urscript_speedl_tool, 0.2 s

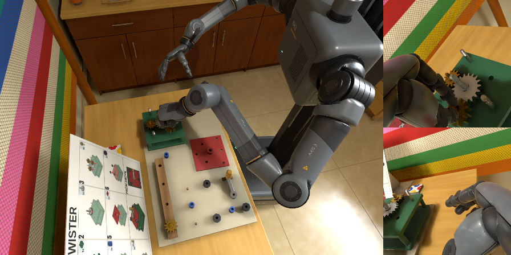R -50 712 728, 13 60 -79, -99 3 -14, 96, tips 17 -13 122, 29 106 123, 6 107 125, -18 107 121. L -66 706 478, -6 100 -2, 99 5 -15, 0, tips 17 -36 123, 24 -53 124, 6 -44 64, -14 -43 56. Base. Camera 827, 2 84 55, 100 -2 0

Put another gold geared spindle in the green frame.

speedl(in_tool([0.000, 0.000, 0.000, 0.00, 0.00, 0.00]), a=5) # right
rq_move(0) # right
set_thumb([0.000, 0.000, 0.000]) # right
set_index([0.000, 0.000, 0.000]) # right
set_middle([0.000, 0.000, 0.000]) # right
set_ring([0.000, 0.000, 0.000]) # right
speedl(in_tool([0.000, 0.000, 0.015, 0.00, 0.00, -0.03]), a=5) # left
rq_move(253) # left
set_thumb([0.000, 0.000, 0.000]) # left
set_index([0.000, 0.000, 0.000]) # left
set_middle([0.000, 0.000, 0.000]) # left
set_ring([0.000, 0.000, 0.000]) # left
set_base([0.000, 0.000, 0.00])
